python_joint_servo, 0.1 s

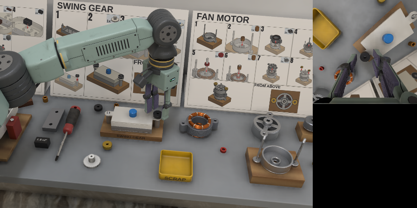R joints 16 100 83 62 84 101 153, 659 -469 86, 0 0 -100, 78 62 0, 40. Torso joints 578. Camera -65 -363 686, 78 -11 -62, -10 -99 5
arm.servo_j([0.273, 1.744, 1.453, 1.084, 1.466, 1.754, 2.665])
arm.gripper.move(0.040)
torso.move(0.578)

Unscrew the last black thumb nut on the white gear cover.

arm.servo_j([0.269, 1.735, 1.459, 1.094, 1.471, 1.745, 2.661])
